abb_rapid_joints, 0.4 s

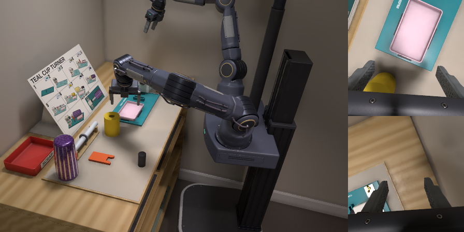R joints 40 17 36 72 -38 73 22, 518 -444 301, 30 -16 -94, -47 -88 0, 60. L joints 19 53 55 80 -48 69 -41, 551 67 133, 4 -31 -95, -99 -14 0, 104. Torso joints 531. Base. Camera 313 1292 892, 1 -84 -55, -99 -7 9
T_ROB_R: MoveAbsJ [39.5,17.5,36.1,71.8,-37.6,73.3,22.5], vmax, fine, tool0;
T_ROB_R: g_MoveTo 60.3;
T_ROB_L: MoveAbsJ [18.6,53.1,54.7,79.7,-47.5,69.1,-41.0], vmax, fine, tool0;
T_ROB_L: g_MoveTo 104.0;
Set_torso [530.7];
Set_base [0.0,0.0,0.0];

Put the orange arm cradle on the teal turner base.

T_ROB_R: MoveAbsJ [39.5,17.5,36.1,71.7,-37.7,73.3,22.5], vmax, fine, tool0;
T_ROB_L: MoveAbsJ [26.8,42.6,49.8,85.2,-46.8,62.5,-22.1], vmax, fine, tool0;
T_ROB_L: g_MoveTo 76.0;
